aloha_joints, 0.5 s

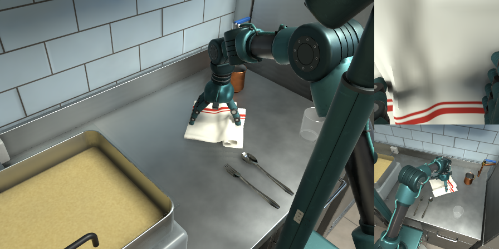R joints -74 38 84 -1 58 -52, 190 615 19, -1 1 -100, -60 80 1, 126, tips 0 -76 145, 35 74 147, 12 74 147, -12 74 147, -35 74 147. Camera -486 67 697, 54 55 -64, 73 -68 4
[-1.295, 0.660, 1.465, -0.015, 1.008, -0.908, 1.00, 0.000, -0.076, 0.145, 0.035, 0.074, 0.147, 0.012, 0.074, 0.147, -0.012, 0.074, 0.147, -0.035, 0.074, 0.147]

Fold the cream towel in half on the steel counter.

[-1.298, 0.640, 1.423, -0.032, 1.065, -0.891, 0.84, 0.000, -0.062, 0.144, 0.035, 0.060, 0.146, 0.012, 0.060, 0.146, -0.012, 0.060, 0.146, -0.035, 0.060, 0.146]
